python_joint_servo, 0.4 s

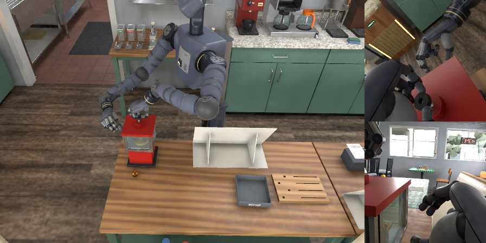R joints 34 15 -39 69 108 -53 -47, 546 55 983, -23 75 -62, 57 62 53, 41, tips 15 19 124, 24 75 125, 6 75 125, -10 40 66, -21 39 60. L joints 96 56 -108 134 47 -56 65, 444 128 1073, 3 -2 -100, -88 47 -4, 12, tips 17 -28 107, 18 -65 108, 6 -45 63, -10 -43 56, -22 -41 51. Torso joints 815. Base. Camera 759 1207 2000, -35 -67 -65, -89 46 1
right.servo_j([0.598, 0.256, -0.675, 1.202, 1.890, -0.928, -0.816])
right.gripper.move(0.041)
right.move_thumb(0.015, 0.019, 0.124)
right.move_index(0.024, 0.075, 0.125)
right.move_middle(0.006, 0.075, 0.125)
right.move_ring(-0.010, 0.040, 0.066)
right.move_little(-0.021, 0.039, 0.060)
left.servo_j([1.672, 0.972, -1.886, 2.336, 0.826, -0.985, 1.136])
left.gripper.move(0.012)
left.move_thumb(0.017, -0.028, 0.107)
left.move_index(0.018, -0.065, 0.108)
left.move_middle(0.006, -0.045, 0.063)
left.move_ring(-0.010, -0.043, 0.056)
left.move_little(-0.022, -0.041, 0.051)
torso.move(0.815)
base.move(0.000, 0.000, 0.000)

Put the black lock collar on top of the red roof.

right.move_thumb(0.015, 0.018, 0.124)
left.servo_j([1.671, 0.974, -1.887, 2.332, 0.828, -0.980, 1.130])
left.gripper.move(0.000)
left.move_thumb(0.017, -0.030, 0.106)
left.move_index(0.019, -0.059, 0.106)
left.move_ring(-0.011, -0.042, 0.056)
left.move_little(-0.021, -0.041, 0.051)
